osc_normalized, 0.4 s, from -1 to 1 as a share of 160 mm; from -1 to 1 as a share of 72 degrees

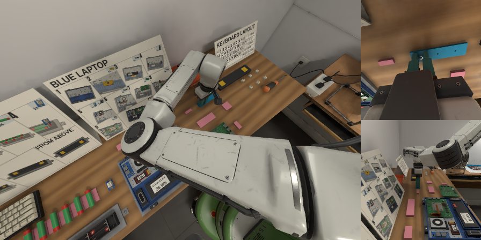R 692 -120 22, 0 0 -100, 0 -100 0, 13. Base. Head -35 68. Camera 489 162 569, 31 -22 -93, -57 -82 0

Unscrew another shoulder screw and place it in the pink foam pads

[-0.004, 0.003, 0.190, 0.000, 0.001, -0.115, 0.71, 0.000, 0.000, 0.000, 0.000, 0.000]
